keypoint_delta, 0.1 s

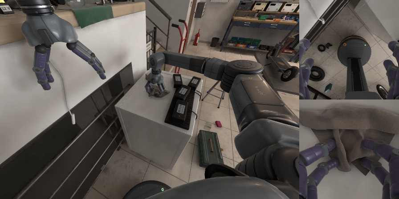R 41 562 645, -1 100 0, 91 1 -43, 51, tips 22 -35 176, 22 35 176, -22 35 176, -22 -35 176. L -261 214 329, 0 100 0, 94 0 34, 151, tips 22 88 176, 22 -88 176, -22 -88 176, -22 88 176. Head -20 45. Camera 1430, 0 71 71, 100 0 0

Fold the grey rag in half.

R497502496468501515532500485t500481500i500524500m500524500r500475500 L500500500 E500500
